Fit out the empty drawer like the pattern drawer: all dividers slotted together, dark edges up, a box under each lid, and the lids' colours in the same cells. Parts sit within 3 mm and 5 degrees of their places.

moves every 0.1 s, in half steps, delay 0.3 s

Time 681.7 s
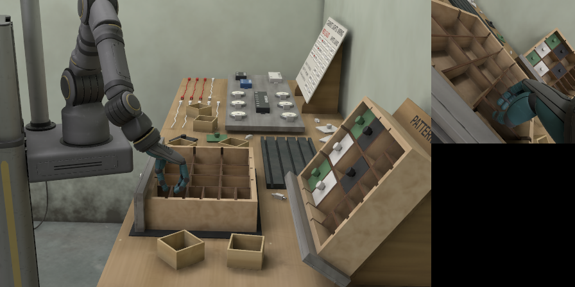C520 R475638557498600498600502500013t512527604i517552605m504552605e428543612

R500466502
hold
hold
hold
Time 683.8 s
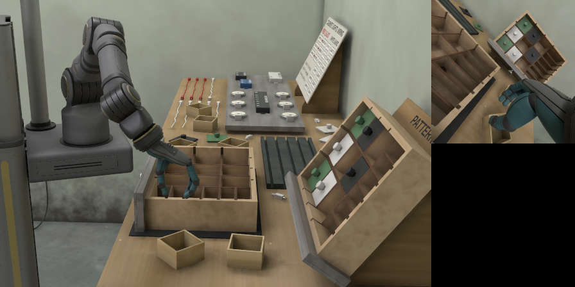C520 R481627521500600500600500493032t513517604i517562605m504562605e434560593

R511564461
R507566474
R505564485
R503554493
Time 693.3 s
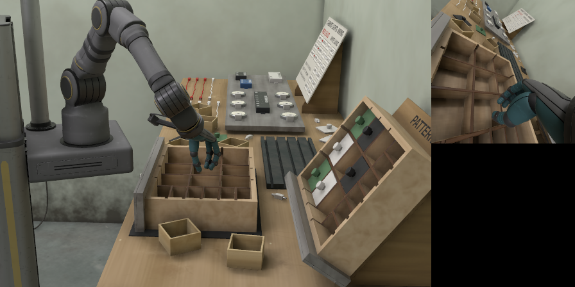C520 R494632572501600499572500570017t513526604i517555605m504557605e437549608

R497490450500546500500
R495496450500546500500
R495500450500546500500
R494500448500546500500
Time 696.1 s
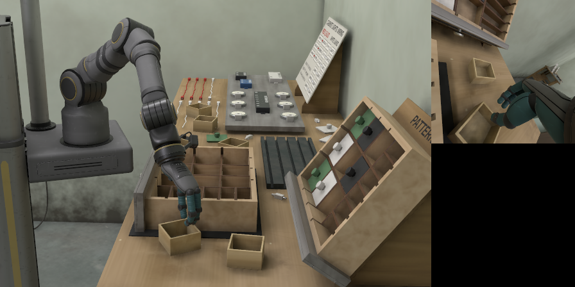C520 R487638513500600500547500412020t513523605i517556605m504555605e450561605

R500500502500500500500
hold
hold
hold
R500506500504500499500
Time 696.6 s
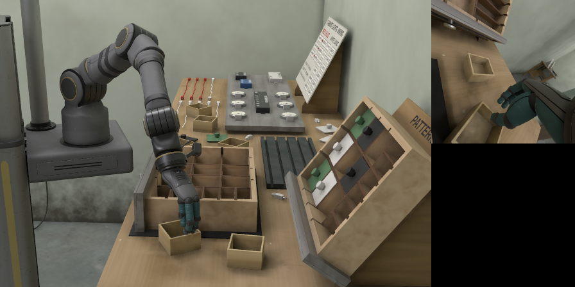C520 R487641512499600499543499410020t513523605i517556605m504555605e452565604

R498512498508500500500
R498520498508500500500
R498520500508500500500
R498520500
R498520500
hold
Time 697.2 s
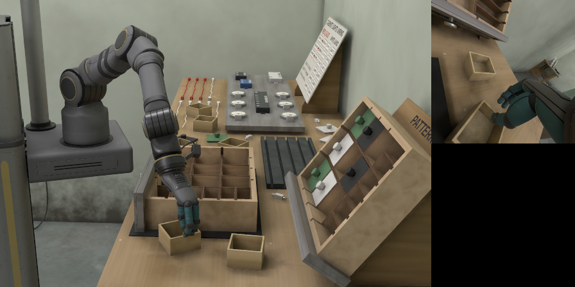C520 R486643511499600503543503410020t513523605i517556605m504555605e452566603

hold
hold
hold
Rt500505500i500496500m500496500
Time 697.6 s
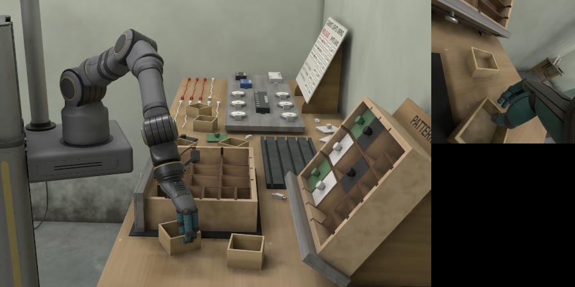C520 R486646511499600505543505410020t513523605i517556605m504555605e452568601

hold
Rt500505500m500496500
Rt500505500i500496500m500496500
Rt500505500i500496500m500496500
Rt500505500i500496500m500496500
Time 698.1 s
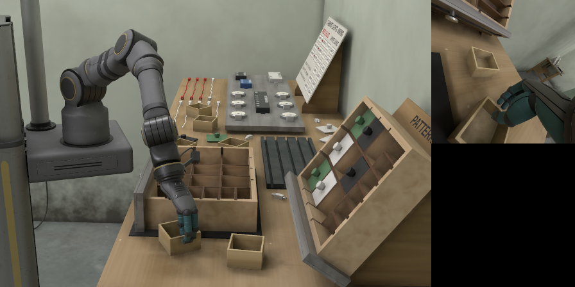C520 R486646512499600505543504410013t513527605i517553605m504552605e452568601

Rt500505500i500496500m500496500
Rt500505500i500496500m500496500
Rt500500499i500496500m499500500
Rt500503499i500499500m500499500
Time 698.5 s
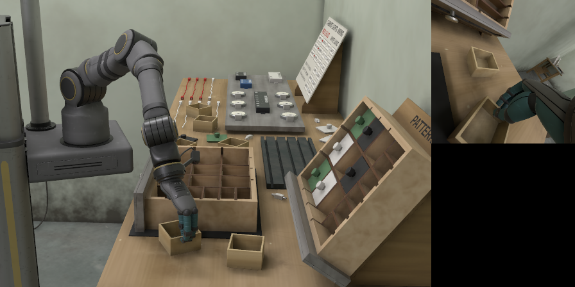C520 R486646512499600505543504410003t513532605i517548605m504548605e452568601

Rt502518492i499490495m500494497
Rt504533482i499481489m501489494
Rt506540473i499475484m501486491
Rt506538474i499475485m501486492
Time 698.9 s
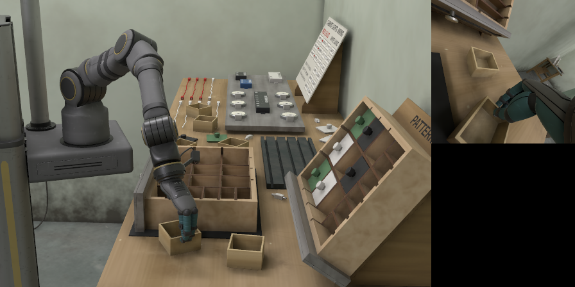C520 R486646511500600505543504410001t513533605i517546606m503547606e452568601

hold
hold
hold
hold
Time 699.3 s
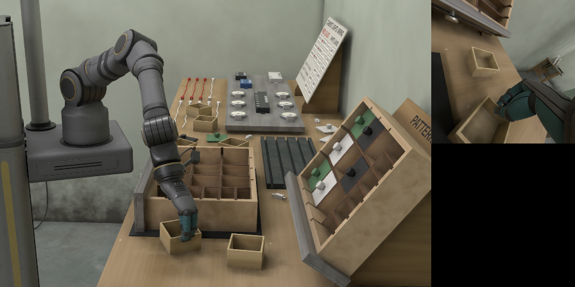C520 R486646512499600505543504410000t513536604i517546605m503545605e452568601

R500496500
R500490500
R500484502
R502478502
R502472502
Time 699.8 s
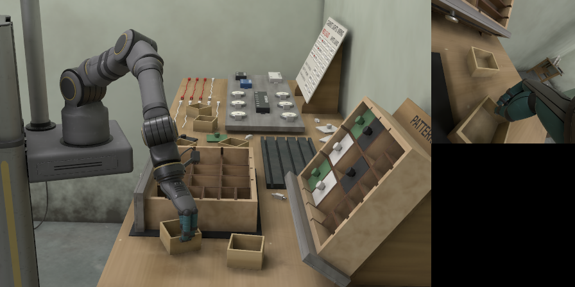C520 R486646511499600505543504410000t513536604i517546605m502546605e452568601

R502470500
R500476502
hold
hold
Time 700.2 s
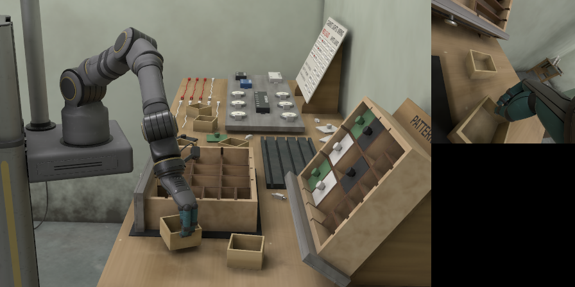C520 R486643511500600505543504410000t513536604i517546605m502546605e451567602

hold
R500500500
hold
hold
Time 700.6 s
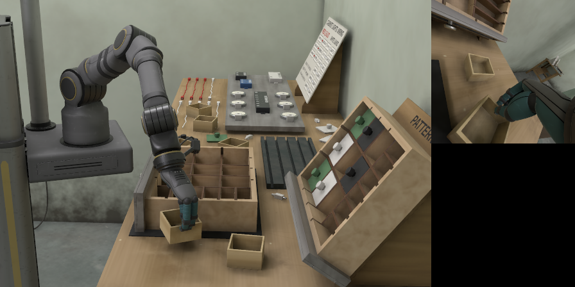C520 R486640512499600505543504410000t513536604i517546605m502546605e451566603

R500486502498496500500
R500472502498494500500
R500454502496490499500t505537475m502486492
R500442502496486499500
R503430507494482499500e485468515
R505428515494478499500
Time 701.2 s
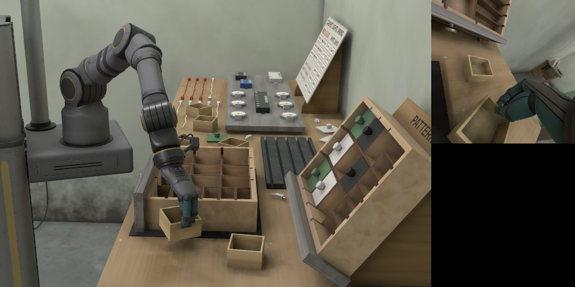C520 R486638512499600504545504411000t513536604i517546605m502546605e451565603

R511442535496472499500
R512462553498468498500
R517482568500466498500
R520492574500466498500
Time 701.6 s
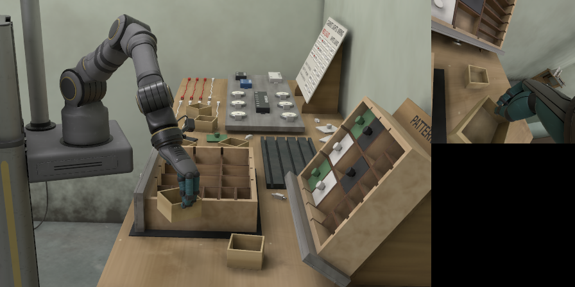C520 R486626513500600500554500416000t513536604i517546605m503546605e448559605

R523496577500466500500
R523498577500464500500
R523498579500464500500
R523498579502464498500
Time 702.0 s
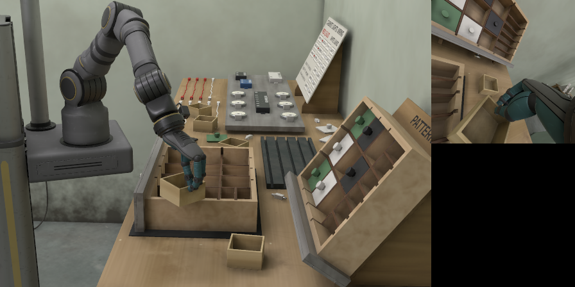C520 R489623524501600499570498429000t513536604i517546605m503546605e443552610

R521498579502466498500
R521498578502466498500
R521498578502464498500
R521500578502464498500
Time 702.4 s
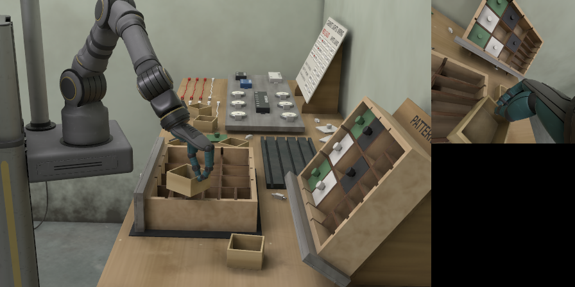C520 R493623537502600499584498445000t513536604i517546605m503546605e438546614

R521500579502464500500
R521502579500466500500
R523500579500464498500
R521500579500464498500
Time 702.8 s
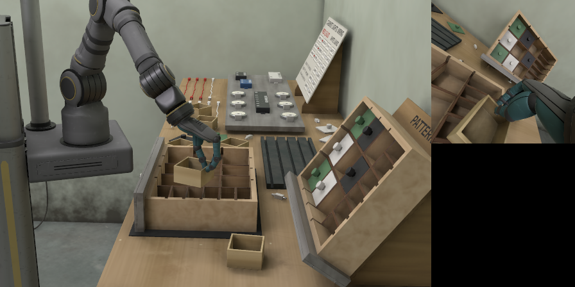C520 R496623551503600500593497464000t513536604i517546605m503546605e434543618

R521500578502464498500
R520506576502466500500
R518520564502472500500
R513534548500480500500
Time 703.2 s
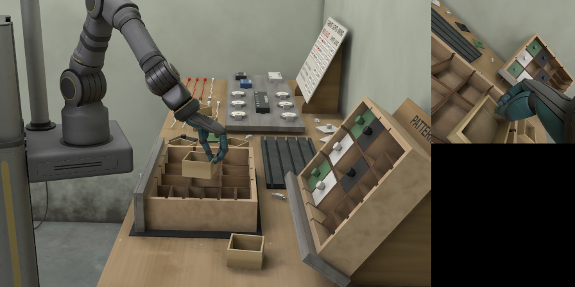C520 R500623564504600500599496484000t513536604i517546605m503546605e432540621

R507540527500488500500
R502538512
R500526502
hold
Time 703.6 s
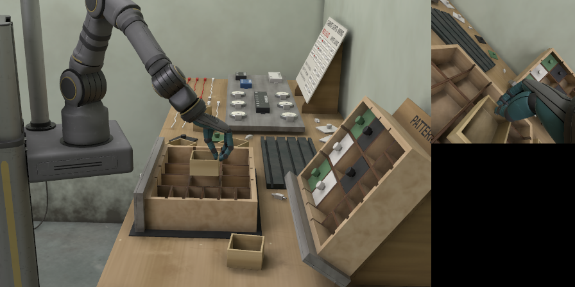C520 R503627575504600501600496500000t513536604i517546605m503546605e431540622

R502504502
Ri498474484
hold
hold
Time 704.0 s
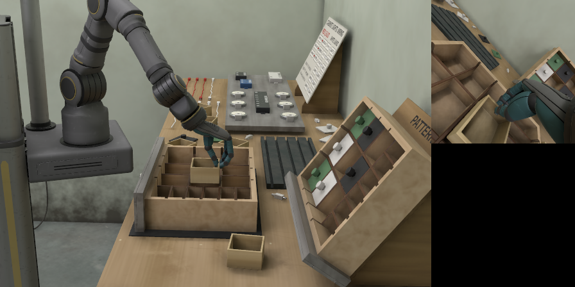C520 R503631575504600501600496501000t513536604i517546605m503546605e433541620

R500500500
R500502498
R498504498500502500500t504536476
R498506498
R500506500
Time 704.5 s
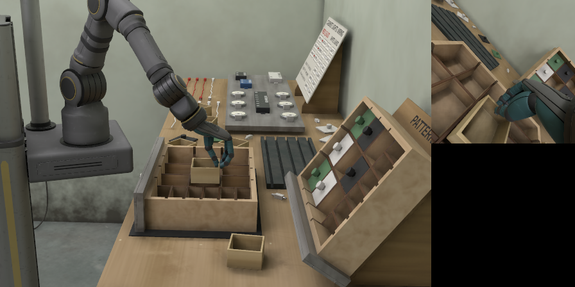C520 R503631575504600501600496501000t513536604i518546605m503546605e433541620

R500506500
R502506500
R500506500
R502508500
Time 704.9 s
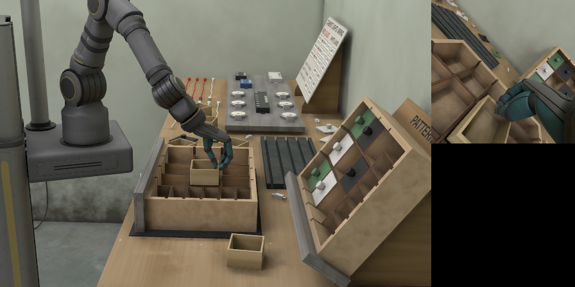C520 R503632575504600502600496500000t513536604i518545605m503546605e433541620

R500508500
R500508500
R500506500
hold
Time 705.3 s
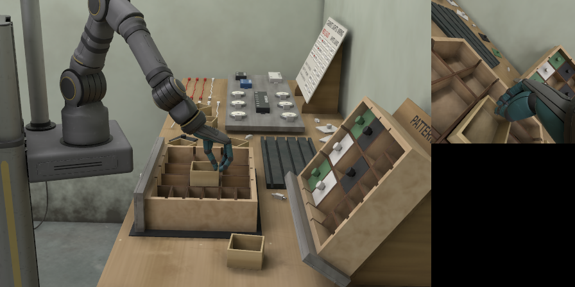C520 R503633575505600501600495500000t513536604i518545605m503546605e434541620

hold
hold
hold
R502502500500502500500
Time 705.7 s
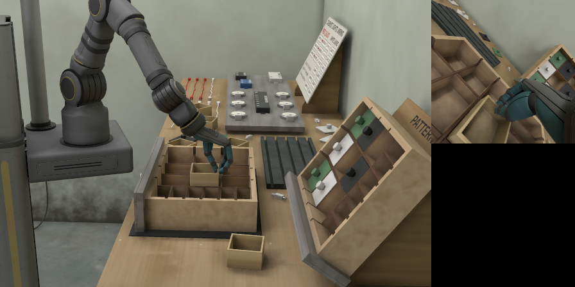C520 R503634575504600501600496500000t513536604i518545605m503546605e434542619

R502506500
R500510500502504500500
R500512500
R500514500
R502514500
R502514502
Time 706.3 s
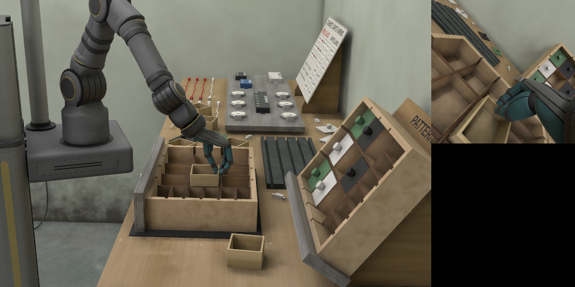C520 R503635575505600502600495499000t513536604i518545605m503546605e434542619

R502512502
R500510502
R500508500
R500506500t505536476i498474484m501485491
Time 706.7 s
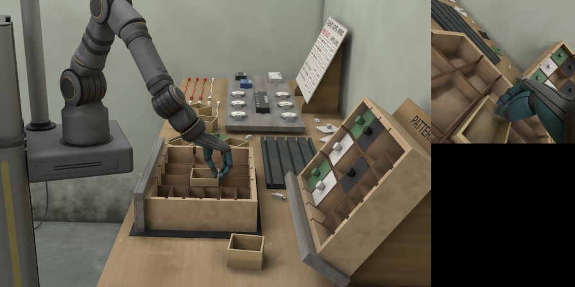C520 R503638575505600502600495498000t513536604i518545605m503546605e435543618

hold
hold
hold
Rt503529484i499480489m500489494
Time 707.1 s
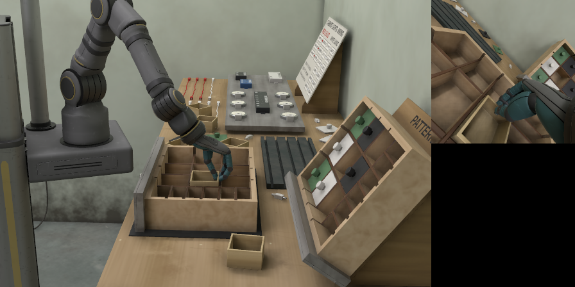C520 R503639575505600502600495498000t513536604i518545605m504546605e436543617

Rt501511496i499493497m500496498
Rt500499500i500501500m500501500
Rt500499500
Rt500499500i501502500m500502500
Rt500499500i500502500m500502500
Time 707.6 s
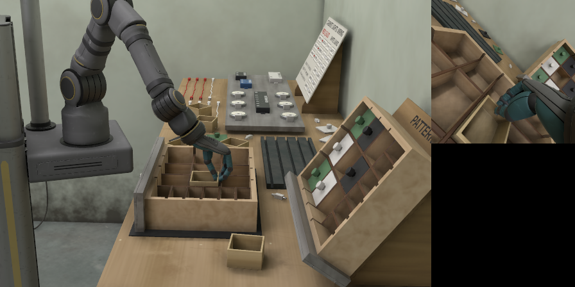C520 R502640575505600502600495498000t513535604i517546605m504546605e436543617

Rt500494499i500506500m500506500
Rt500489499i500509500m500508500
Rt500491500i500507500m500506500
Ri500503500
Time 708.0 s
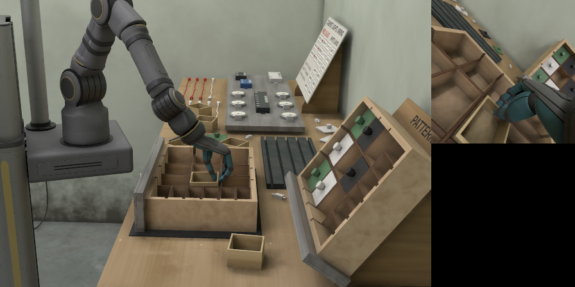C520 R502640575505600502600495498003t513532605i518548605m504548605e436543617

hold
hold
R502498502
R502492502
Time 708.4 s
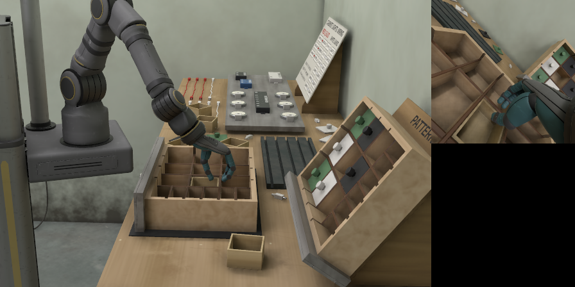C520 R502639575505600502600495498020t513523604i517556605m504555605e436543617

R502484502t500501500
R500476500
R502474500
R502482500
R502490500
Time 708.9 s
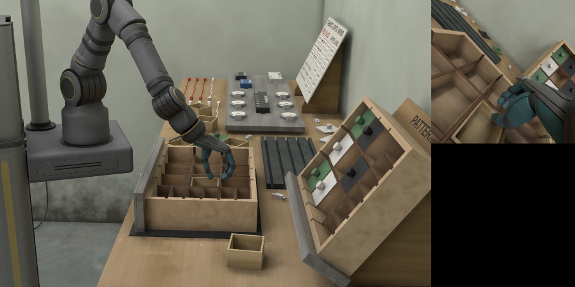C520 R503638575505600502600495498020t513523604i517556605m504555605e435543617

hold
hold
hold
R500484502500496500500
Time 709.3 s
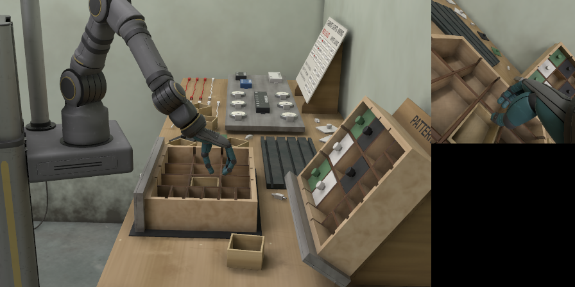C520 R503635575505600502600495498019t513523604i517556605m504555605e434542619

R501468506498492500500
R505458526498484500500
R510462551500476500500
R515476579500470500500
R518490594500470500500
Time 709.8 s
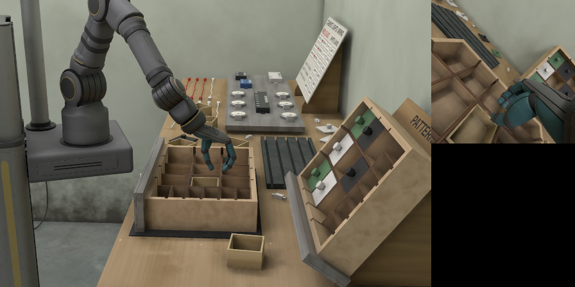C520 R503632575505600502600495501019t513523604i517556605m504555605e433541620

R520500604500470500500
R520504608500470500500
R520506608500470500500
R520508608500470500500
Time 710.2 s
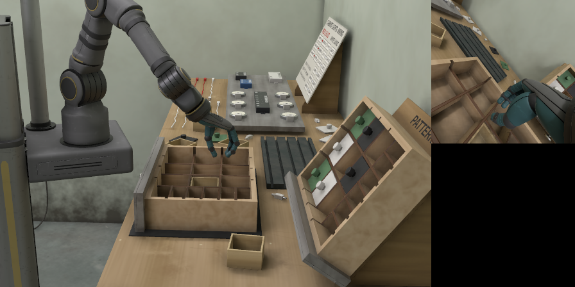C520 R505628588505600502598495518019t513523604i517556605m504555605e431539624

R522508606502470500500
R522506604502470500500
R522506604500470500500
R522506606500470500500
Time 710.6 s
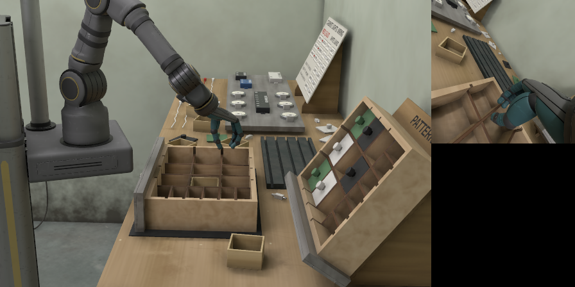C520 R508629607504600502594495535019t513523604i517556605m504555605e430538628

R520508608500470500500
R520508608500470500500
R518508607500468500500
R520508606500470500500
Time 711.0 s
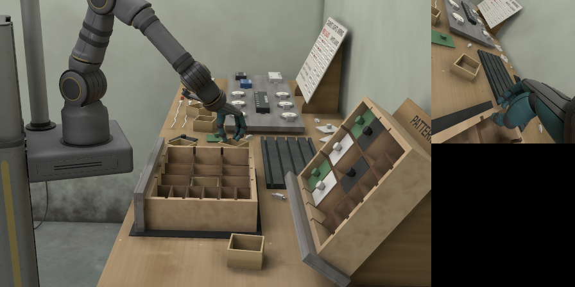C520 R512630625504600503586495551019t513523604i517556605m504555605e431538631

R520508606500470500500
R520506608502470500500
R520506606502470500500
R520508604500470500500
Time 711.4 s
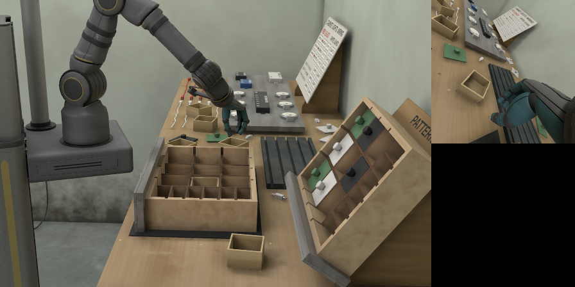C520 R515632643503600503575496566019t513523604i517556605m504555605e434539633

R517520592500474500500
R513532579500478500500
R509542549502486500500
R504542524
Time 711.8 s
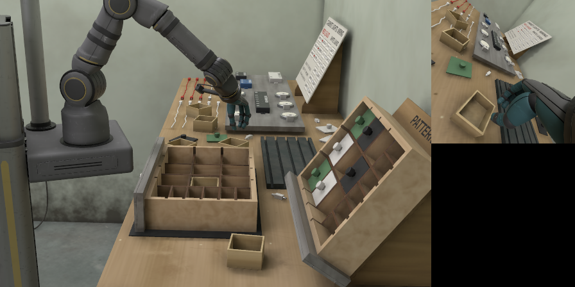C520 R519633662502600504562496578019t513523604i517556605m504555605e440541636

R501530506
R500516500
hold
hold
